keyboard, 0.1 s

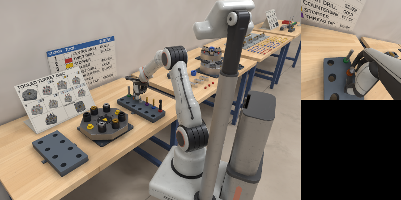R -102 817 1447, -16 99 -3, -15 1 99, 20, tips 24 37 154, 24 96 156, 9 62 105, -14 57 93, -30 55 84. Base. Camera 855, 0 50 87, 100 -1 0

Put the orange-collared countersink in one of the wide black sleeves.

> f4
